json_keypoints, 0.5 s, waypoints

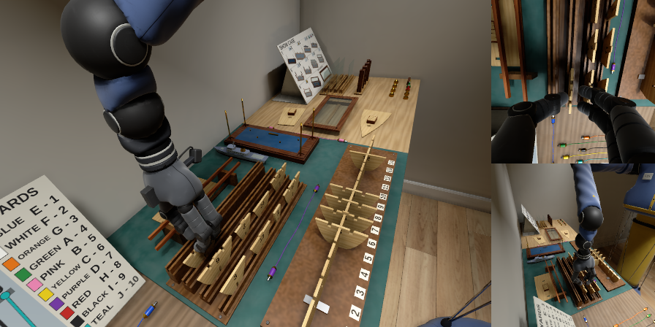R 811 104 122, -11 2 -99, -97 20 11, 16, tips 0 -20 177, 15 18 178, -15 19 178. Base. Camera 571 337 509, 34 -73 -59, -93 -34 -12
{"arm": {"points": [823.4, 101.5, 241.3, 828.1, 100.8, 120.0, 793.2, 108.1, 123.9], "thumb": [0.0, -19.9, 176.6], "index": [15.2, 18.4, 178.3], "middle": [-15.2, 18.5, 178.1]}, "base": [0.0, 0.0, 0.000]}

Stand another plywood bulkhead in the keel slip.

{"arm": {"points": [823.1, 100.0, 209.2, 827.8, 99.2, 87.9, 793.1, 106.5, 91.8], "thumb": [0.0, -19.7, 176.5], "index": [15.2, 19.0, 178.3], "middle": [-15.2, 18.2, 178.0]}}
